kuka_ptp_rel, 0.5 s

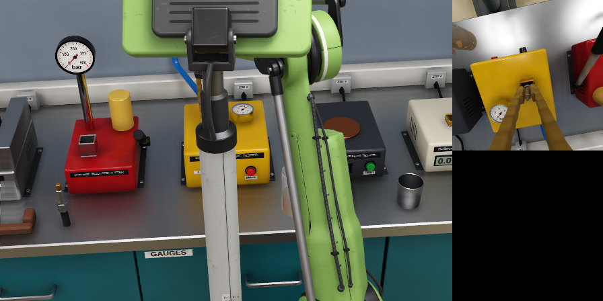R joints -18 23 112 0 89 18, 738 229 184, 0 1 -100, -1 100 1, 9. Torso joints 218. Camera -848 205 1211, 81 -1 -59, -4 -100 -4

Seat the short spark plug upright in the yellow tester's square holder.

PTP_REL {A1 0.05, A2 -0.03, A3 -0.02, A4 0.14, A5 0.00, A6 -0.07}
GRIP(35.6)
